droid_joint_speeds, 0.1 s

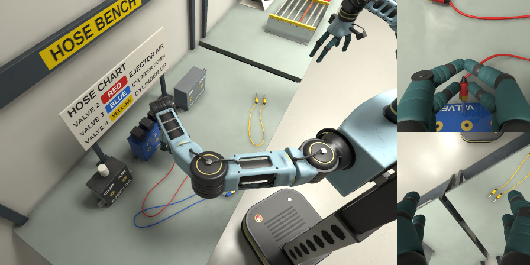R joints 103 47 -69 108 -71 115 157, 404 -177 315, 0 0 -100, 0 100 0, 112, tips 19 -66 131, 19 66 131, -19 66 131, -19 -66 131. L joints 93 75 -104 80 -82 88 122, 435 479 70, -16 -8 -98, -46 89 1, 0, tips 19 6 130, 19 -5 130, -19 -12 130, -19 13 130. Torso joints 706. Base. Camera -44 647 913, 49 -28 -82, -48 -87 1

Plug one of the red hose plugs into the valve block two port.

[0.00, 0.00, 0.00, 0.00, 0.00, 0.00, 0.00, 0.00, 0.000, 0.000, 0.000, 0.000, 0.000, 0.000, 0.000, 0.000, 0.000, 0.000, 0.000, 0.000, 0.00, 0.00, 0.00, 0.00, 0.00, 0.00, 0.00, 1.00, 0.000, 0.000, 0.000, 0.000, 0.000, 0.000, 0.000, 0.000, 0.000, 0.000, 0.000, 0.000, 0.000, 0.000, 0.000, 0.00]
